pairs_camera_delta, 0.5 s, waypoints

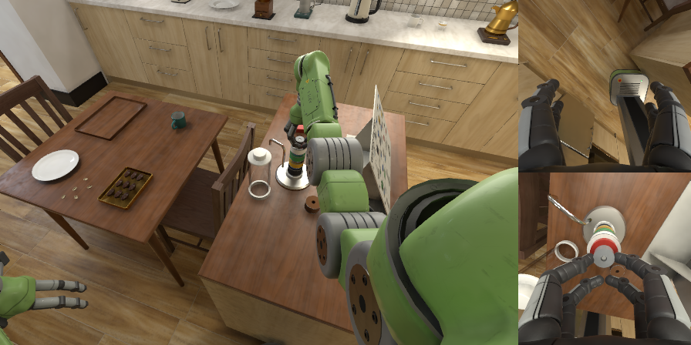R 141 -101 862, 0 70 72, 100 -3 3, 25, tips 18 -21 146, 18 20 146, -18 8 143, -18 -9 142. L -452 295 532, 0 64 77, 88 -36 30, 126, tips 18 74 147, 18 -74 147, -18 -74 147, -18 74 147. Base. Head -28 50. Camera 799, 0 -64 -77

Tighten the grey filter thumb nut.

R: position x=-15 y=-7 z=+5 rotation rx=+0.2 ry=+38.2 rz=+44.8 grip=-15 thumb thumb_x=+0 thumb_y=+10 thumb_z=-3 index index_x=+0 index_y=-13 index_z=-4 middle middle_x=+0 middle_y=-1 middle_z=+0 ring ring_x=+0 ring_y=+1 ring_z=+0 | L: position x=+0 y=+0 z=+0 rotation rx=+0.0 ry=+0.0 rz=+0.0 | base forward=+0 left=+0 turn_left=+0.0 | head pan=+0.1 tilt=+0.0
